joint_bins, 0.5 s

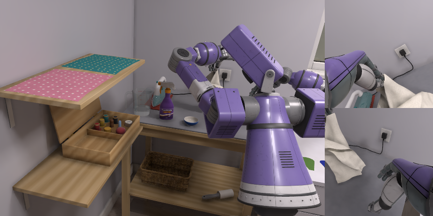R joints 125 68 -82 124 -107 63 -106, 515 -166 147, 3 41 -91, 100 -8 0, 71, tips 15 4 124, 21 90 125, 4 90 125, -12 90 121. L joints 153 31 -103 97 61 -62 73, 646 48 274, 39 -4 -92, -91 10 -40, 0, tips 14 -39 125, 21 -50 125, 4 -48 125, -13 -46 122. Torso joints 356. Base. Camera -860 556 676, 91 -12 -40, -11 -99 6

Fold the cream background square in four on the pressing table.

116 155 131 124 146 88 119 189 128 128 128 128 128 128 128 128 128 128 128 128 126 125 163 116 122 125 104 0 128 128 128 128 128 128 128 128 128 128 128 128 128 128 128 128
